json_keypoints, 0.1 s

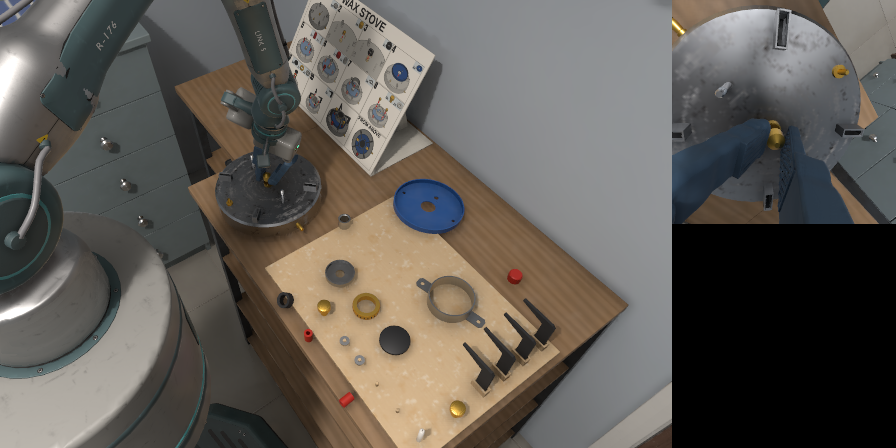R 497 218 73, -7 22 -97, -42 88 23, 16. Camera 70 -460 893, 43 45 -78, 72 -69 -1
{"arm": {"points": [505.8, 191.6, 189.9, 504.4, 202.1, 69.1, 489.4, 233.5, 77.2]}}

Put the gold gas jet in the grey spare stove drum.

{"arm": {"points": [506.0, 191.7, 188.3, 504.5, 203.1, 67.6, 490.3, 233.0, 75.4]}}
